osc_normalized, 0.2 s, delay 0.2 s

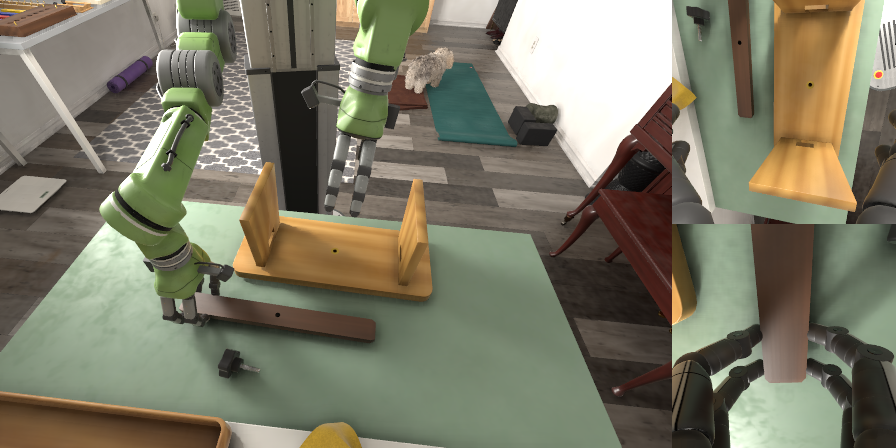R 554 -268 26, 0 0 -100, 94 -34 0, 33, tips 19 -24 146, 18 25 146, -18 25 146, -18 -24 146. L 500 19 237, 15 -18 -97, -92 33 -20, 126, tips 18 93 134, 18 -93 134, -18 -93 134, -18 93 134. Base. Camera 881 -97 572, -65 17 -74, 21 98 4

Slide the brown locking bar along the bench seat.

[-0.001, 0.004, 0.070, 0.000, 0.000, 0.000, 0.71, 0.000, 0.000, 0.000, 0.000, 0.000, 0.000, 0.000, 0.000, 0.000, 0.000, 0.000, 0.000, 0.000, 0.000, 0.000, 0.000, 0.000, 0.000, -1.00, 0.000, 0.000, 0.000, 0.000, 0.000, 0.000, 0.000, 0.000, 0.000, 0.000, 0.000, 0.000, 0.000, 0.000, 0.000]
